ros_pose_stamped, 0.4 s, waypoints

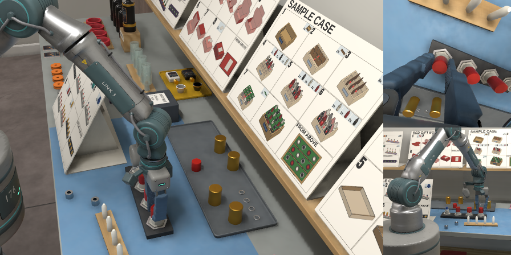R 598 -113 58, -1 0 -100, -43 90 0, 29. Base. Camera 713 -993 881, -2 84 -54, 100 4 2
pose: {position: {x: 0.5980, y: -0.1131, z: 0.0576}, orientation: {x: 0.218, y: -0.976, z: 0.001, w: 0.005}}
gripper: {position: 0.0290}
base: {forward: 0.0000, left: 0.0000, turn_left: 0.000}

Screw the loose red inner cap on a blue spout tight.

pose: {position: {x: 0.6105, y: -0.1124, z: 0.0561}, orientation: {x: -0.198, y: -0.980, z: 0.001, w: 0.004}}
gripper: {position: 0.0000}
base: {forward: 0.0002, left: 0.0000, turn_left: 0.000}
